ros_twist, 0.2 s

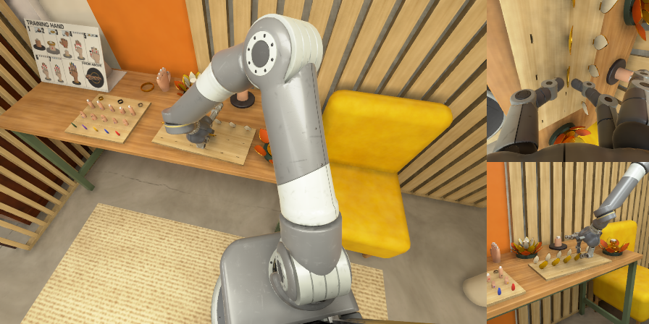R 646 184 72, 50 -24 -83, 74 -37 56, 12, tips 0 -19 176, 30 119 162, 0 16 178, -30 125 157. Base. Head -10 56. Camera 10 144 772, 55 -10 -83, -17 -98 0

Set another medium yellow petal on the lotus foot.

twist: {linear: {x: 0.026, y: -0.008, z: -0.038}, angular: {x: 0.00, y: 0.00, z: 0.00}}
gripper: {position: 0.003}
thumb: {thumb_x: 0.000, thumb_y: 0.007, thumb_z: 0.000}
index: {index_x: 0.000, index_y: 0.000, index_z: 0.000}
middle: {middle_x: 0.000, middle_y: -0.015, middle_z: 0.000}
ring: {ring_x: 0.000, ring_y: 0.000, ring_z: 0.000}
cmd_vel: {linear: {x: 0.000, y: 0.000}, angular: {z: 0.00}}
head: {pan: 0.00, tilt: 0.00}
